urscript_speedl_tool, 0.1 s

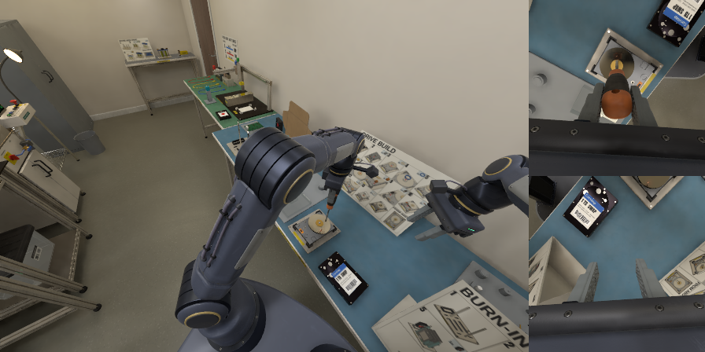R 433 461 245, -26 97 4, 16 0 99, 47. L 242 499 390, 9 99 -4, -54 2 -84, 32. Camera 736, 0 71 70, 100 0 0

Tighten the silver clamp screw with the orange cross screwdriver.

speedl(in_tool([0.000, 0.000, 0.000, 0.00, 0.00, 0.00]), a=5) # right
rq_move(145) # right
speedl(in_tool([0.015, 0.005, 0.035, 0.11, 0.66, -0.24]), a=5) # left
rq_move(208) # left
